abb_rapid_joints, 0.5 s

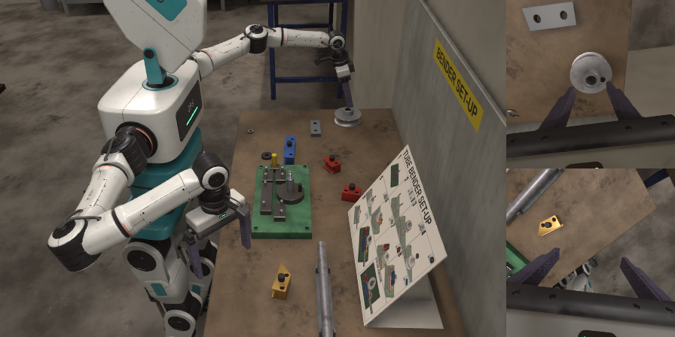R joints 104 86 -84 122 -79 106 -103, 330 -389 208, 0 0 -100, -63 -78 0, 128. L joints 98 56 -113 44 -74 69 -5, 581 592 103, 24 4 -97, -18 98 0, 66. Torso joints 405. Base. Camera 602 -1100 1038, -20 77 -60, 98 21 -6
T_ROB_R: MoveAbsJ [103.9,85.9,-84.5,121.8,-78.5,105.8,-103.4], vmax, fine, tool0;
T_ROB_R: g_MoveTo 128.0;
T_ROB_L: MoveAbsJ [98.2,56.4,-112.8,43.7,-73.8,68.5,-4.7], vmax, fine, tool0;
T_ROB_L: g_MoveTo 65.8;
Set_torso [404.8];
Set_base [0.0,0.0,0.0];

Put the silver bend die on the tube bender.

T_ROB_L: MoveAbsJ [97.9,56.6,-112.9,44.2,-74.2,67.7,-4.5], vmax, fine, tool0;
